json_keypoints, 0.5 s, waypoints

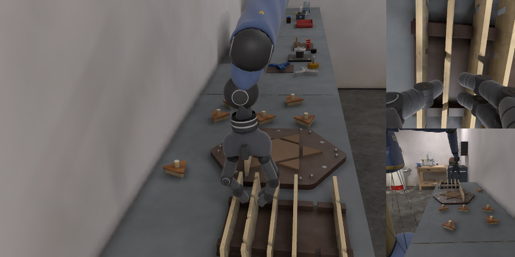R 755 277 91, -8 2 -100, -98 19 8, 20, tips 0 -22 176, 15 21 178, -15 21 178. Camera 831 1173 669, 6 -91 -40, -100 -3 -7
{"arm": {"points": [764.7, 275.1, 210.7, 775.1, 273.1, 89.5, 735.8, 280.9, 92.7], "thumb": [0.0, -22.0, 176.5], "index": [15.2, 20.5, 177.6], "middle": [-15.2, 20.8, 177.9]}}

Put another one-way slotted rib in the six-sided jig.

{"arm": {"points": [765.3, 276.6, 183.5, 776.6, 274.4, 62.4, 737.3, 282.1, 65.2], "thumb": [0.0, -21.7, 176.5], "index": [15.2, 21.0, 177.9], "middle": [-15.2, 21.2, 178.1]}}
